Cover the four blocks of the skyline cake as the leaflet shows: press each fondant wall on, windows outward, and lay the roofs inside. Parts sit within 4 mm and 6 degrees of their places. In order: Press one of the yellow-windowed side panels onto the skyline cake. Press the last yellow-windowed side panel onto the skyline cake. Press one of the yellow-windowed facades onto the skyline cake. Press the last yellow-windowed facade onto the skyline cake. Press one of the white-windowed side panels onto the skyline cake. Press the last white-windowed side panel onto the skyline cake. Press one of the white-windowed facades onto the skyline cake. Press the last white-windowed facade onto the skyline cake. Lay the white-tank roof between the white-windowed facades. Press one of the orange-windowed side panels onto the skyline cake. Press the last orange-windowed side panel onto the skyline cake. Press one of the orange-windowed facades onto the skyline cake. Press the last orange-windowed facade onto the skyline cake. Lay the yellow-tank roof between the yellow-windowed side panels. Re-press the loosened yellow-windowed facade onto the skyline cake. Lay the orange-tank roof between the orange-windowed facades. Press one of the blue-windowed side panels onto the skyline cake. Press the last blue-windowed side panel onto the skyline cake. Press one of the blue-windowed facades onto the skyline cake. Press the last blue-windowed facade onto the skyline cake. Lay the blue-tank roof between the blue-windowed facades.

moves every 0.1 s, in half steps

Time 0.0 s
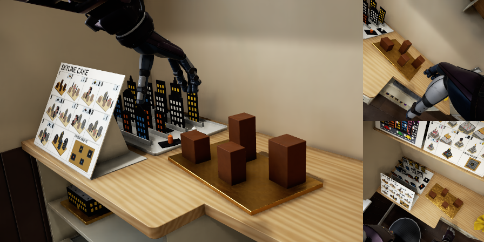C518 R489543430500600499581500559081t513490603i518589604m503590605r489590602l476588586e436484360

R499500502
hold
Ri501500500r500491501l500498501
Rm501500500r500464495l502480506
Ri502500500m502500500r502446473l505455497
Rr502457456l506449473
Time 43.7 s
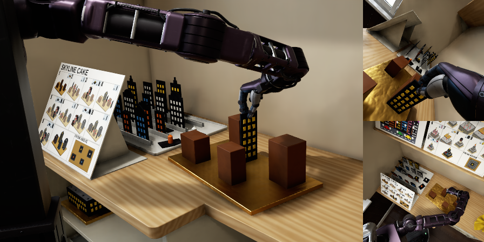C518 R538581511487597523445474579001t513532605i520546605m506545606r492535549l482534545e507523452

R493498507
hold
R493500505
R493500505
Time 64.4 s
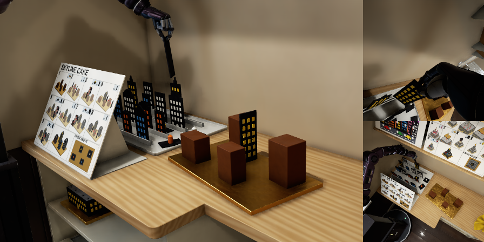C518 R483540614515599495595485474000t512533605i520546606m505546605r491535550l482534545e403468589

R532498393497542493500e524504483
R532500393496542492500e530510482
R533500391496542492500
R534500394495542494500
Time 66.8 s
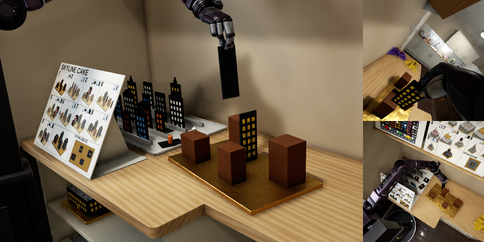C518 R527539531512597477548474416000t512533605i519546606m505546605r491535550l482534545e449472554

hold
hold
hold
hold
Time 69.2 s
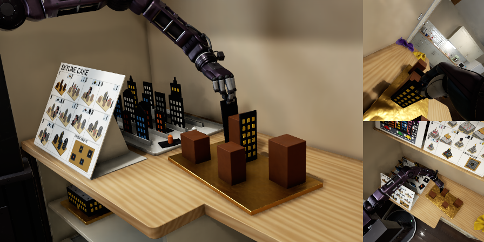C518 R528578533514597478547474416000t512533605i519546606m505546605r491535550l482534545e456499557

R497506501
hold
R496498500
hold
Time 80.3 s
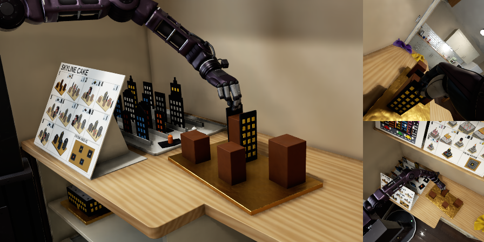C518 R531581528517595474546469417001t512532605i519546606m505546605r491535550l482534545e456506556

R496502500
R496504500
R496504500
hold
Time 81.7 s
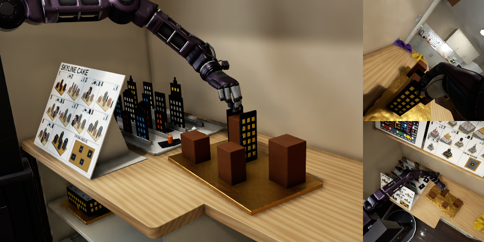C518 R531582527517595474546469417001t512532605i519546606m505546605r491535550l482534545e457508555

R500496496
R497496497
R497496497
R500496496
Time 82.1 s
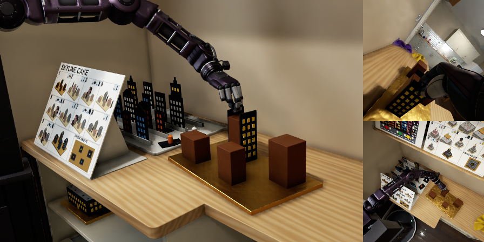C518 R532582527517595474546469417001t512532605i519546606m505546605r491535550l482534545e457508555

hold
Rt501508498m501498500
hold
R497498497
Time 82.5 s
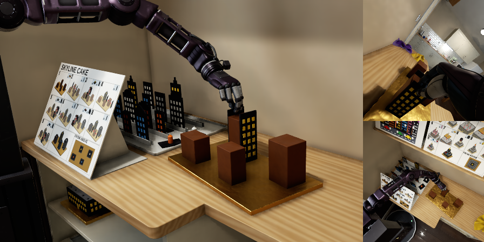C518 R532582527517595474546469417001t511531605i519545605m506545606r491535550l482534545e457508555

Rt502509497
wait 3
Ri500498499
hold
hold
R495498502
R493498506
R493498506t502509498
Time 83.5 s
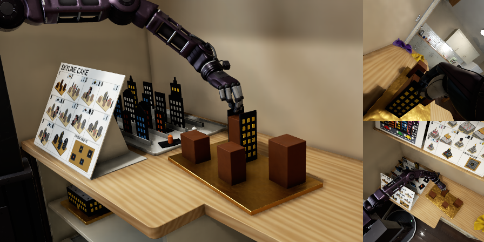C518 R532582527517595474546469417001t512531605i520545605m506545606r491535550l482534545e457508555

R491496505
R492488503
R494482504
R496484500
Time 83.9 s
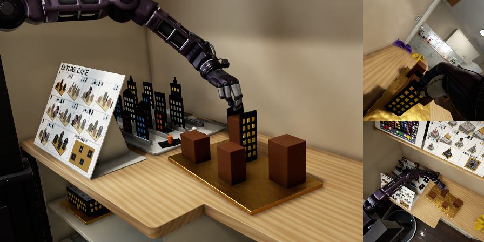C518 R531581527517595474546469417001t512533605i520546605m506546606r491535550l482534545e456506556

hold
R496500500m499497498
R496506500
R495510502
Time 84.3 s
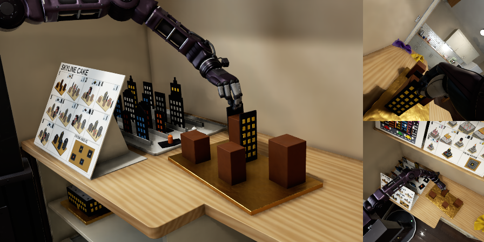C518 R531580527517595474546469417001t512533605i520546606m505546606r491535550l482534545e456506556

R497508503
R495506502
R496504500
hold
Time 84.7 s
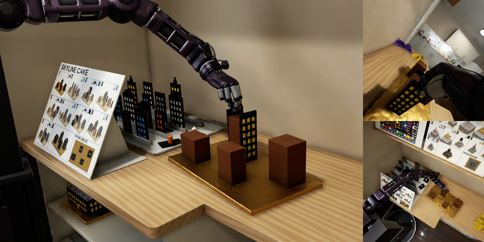C518 R531582528517595474546469417001t512533605i520546606m505546606r491535550l482534545e456507556

hold
hold
R496498500
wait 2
R497494501499500502500
R497492501498500504500
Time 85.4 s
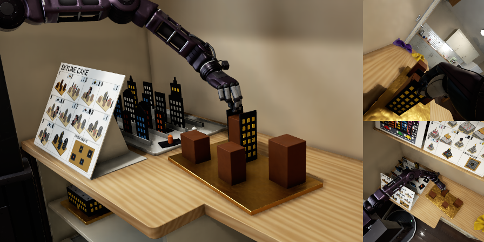C518 R531582528516595474546469417001t512533605i520546606m505546606r491535550l482534545e456507556

R497492501
R495492502
R495496502
R495500502
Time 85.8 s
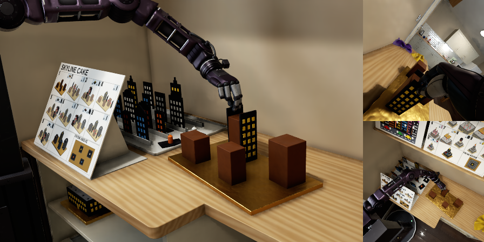C518 R531581528515595473546469417001t512533605i520546606m505546606r491535550l482534545e456507556

R496504500
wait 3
R496498500
hold
hold
R497496501498500499500
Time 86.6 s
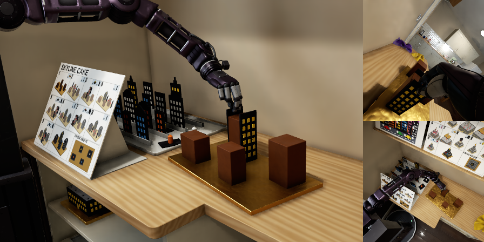C518 R531582528515595473546469417001t512533605i520546606m505546606r491535550l482534545e457507555

R497492503
R497490503
hold
R494498499
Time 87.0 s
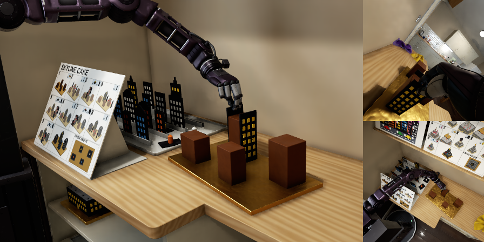C518 R531581528516595473546468417001t512533605i520546606m505546606r491535550l482534545e456507556

R494502499
R496504500
R496504500
R496502500
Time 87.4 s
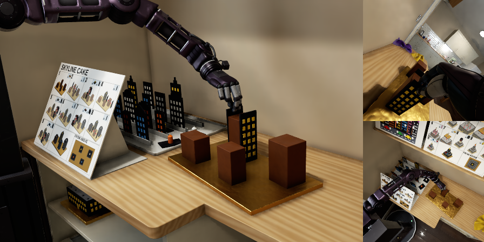C518 R531582528516595473546468417001t512533605i520546606m505546606r491535550l482534545e456508556

hold
hold
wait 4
R498498499499500502500
R500496496
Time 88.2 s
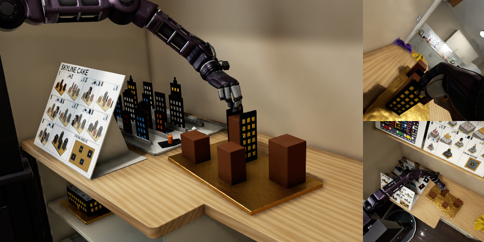C518 R531582528515595472546469417001t512533605i520546606m505546606r491535550l482534545e457508555

R501498494
R501498494
hold
R497498497
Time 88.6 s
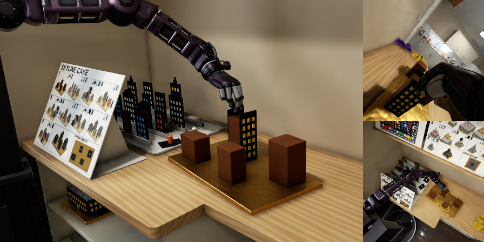C518 R532582527515595472547469417001t512532605i520546606m505546606r491535550l482534545e457509555

R498498495
R501498494
hold
hold
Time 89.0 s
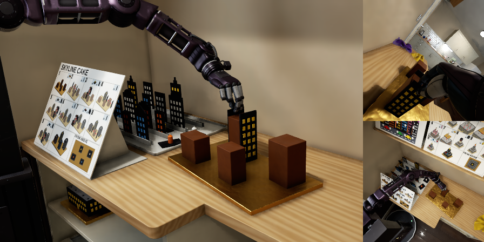C518 R532582527515595472547469417001t512531606i520545605m505545605r491535550l482534545e457510555

R497498497
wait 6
R496498500
R494498504
R493498506
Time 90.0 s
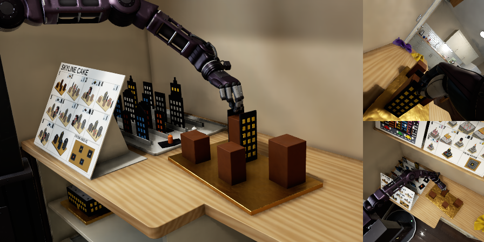C518 R532582527515595472546469417001t512531605i520545605m505545605r491535550l482534545e457509555

R493496506
R493488506
R492482503
R495482502
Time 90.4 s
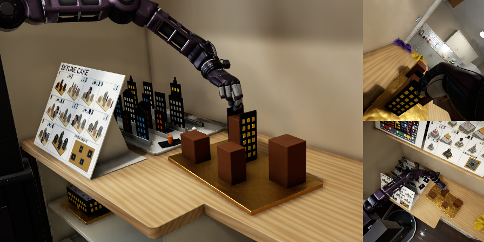C518 R531580527515595472547469417001t512532605i520546605m505546606r491535550l482534545e457507556

hold
R496498500
R496506500
R495510502
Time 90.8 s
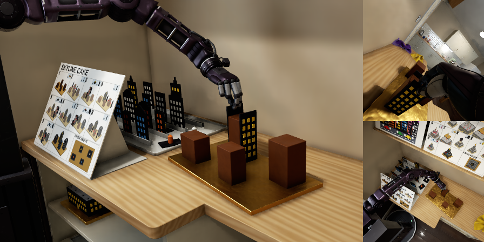C518 R531579528515595472546469417001t512532605i520546605m505546606r491535550l482534545e456506556

R496508500
R496506500
R496504500
hold
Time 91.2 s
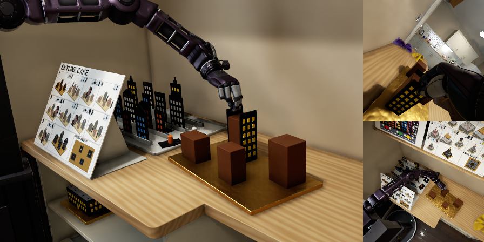C518 R531581528515595472547469417001t512532605i520546605m505546606r491535550l482534545e456508555

hold
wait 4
R496496500
R497492501
hold
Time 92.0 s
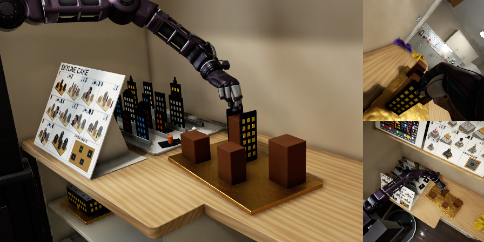C518 R531581528515595472547469417001t512532605i520546605m505546606r491535550l482534545e457508555

R497492501
R495496502
R495500502
R495504502
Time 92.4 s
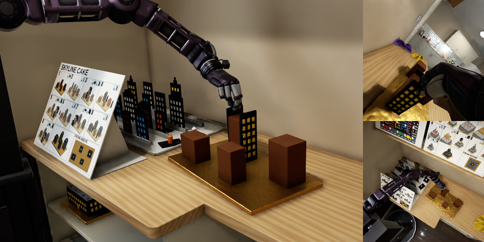C518 R531581528515595472546469417001t513532605i520546605m505546606r491535550l482534545e456507556

R496504500
hold
Rt500507498i499498499
R497498501
hold
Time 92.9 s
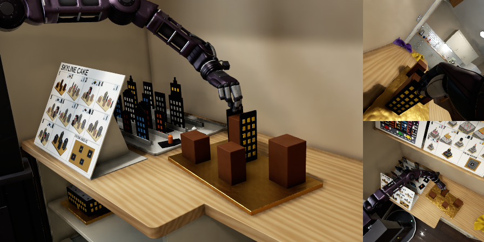C518 R531582528515595472546469417001t512533605i520546605m505546606r491535550l482534545e457508555

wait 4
R496498500
hold
hold
R496494500
R495492502499500502500
R495490502
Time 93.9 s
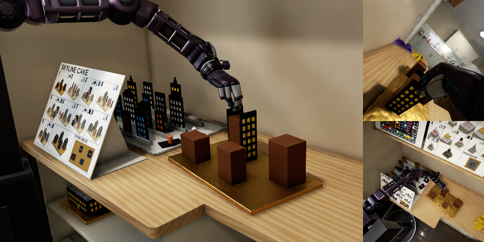C518 R531581528514595472547469417001t512533605i519546605m505546606r491535550l482534545e457508555

hold
R494496499
R494502499
hold
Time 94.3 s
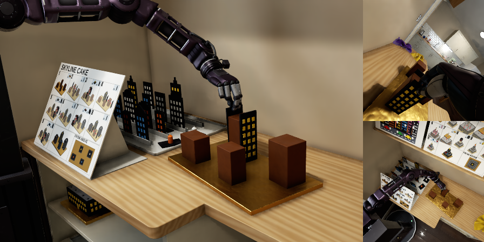C518 R531581528514595472547469417001t512533605i519546605m505546606r491535550l482534545e456507556

R496504500
R497500501
hold
hold
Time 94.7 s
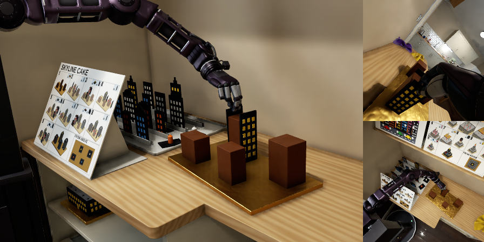C518 R531582528514595472547469417001t512533605i519546605m505546606r491535550l482534545e456508555

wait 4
R499498497
R501500494
R501500494
R499498493
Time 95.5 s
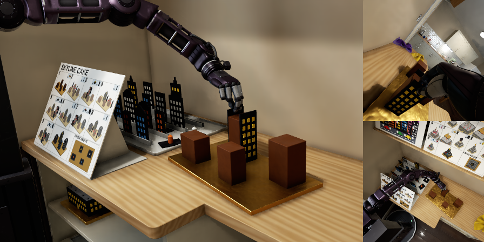C518 R532582527514595472547469417001t512533605i519546605m505546606r491535550l482534545e457509555

R498498495
R498498495
R498498495
R499496493
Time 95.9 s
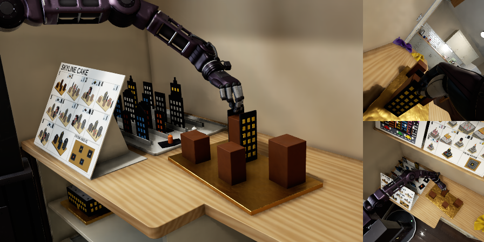C518 R532582527514595472547469417001t512532605i519546605m505546606r491535550l482534545e457510555

hold
Rt500508497i500498499
hold
Ri500499500
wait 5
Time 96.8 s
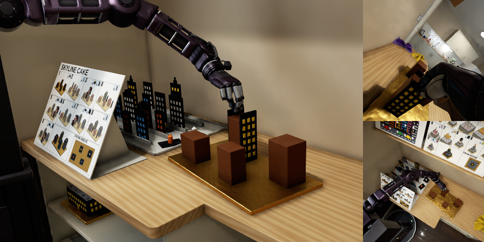C518 R532582526514595472547469417002t512531605i519545605m505545605r491535550l482534545e457510555

R493498501
R491498505
R490498507
R491494505t500508498
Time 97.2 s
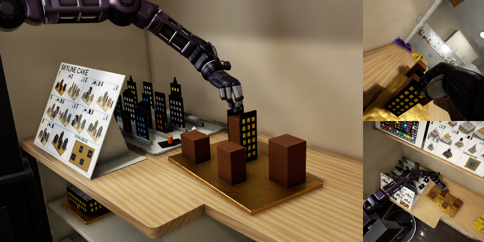C518 R532582527514595472547469417001t512532605i520546606m505546606r491535550l482534545e457509555

R493488506t501508498
R494482504
R495484502
R495490502
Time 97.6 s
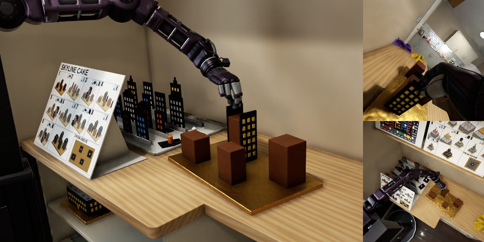C518 R531579528514595472547469417001t512533605i520546606m505546606r491535550l482534545e456506556

R496500500
R497504501
R497508501
R497508501
